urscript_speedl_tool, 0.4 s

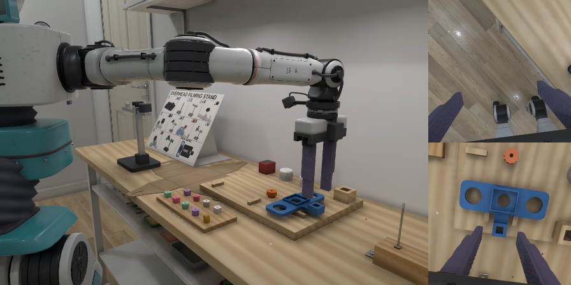R 235 269 674, 0 100 0, 80 0 60, 58. L -632 113 1202, 0 100 0, 100 0 6, 128. Base. Camera 359, 0 23 97, 100 1 0

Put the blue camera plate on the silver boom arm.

speedl(in_tool([-0.004, -0.005, 0.083, -0.01, 0.02, 0.00]), a=5) # right
rq_move(163) # right
speedl(in_tool([0.000, 0.000, 0.000, 0.00, 0.00, 0.00]), a=5) # left
rq_move(0) # left
set_base([0.000, 0.000, 0.000])
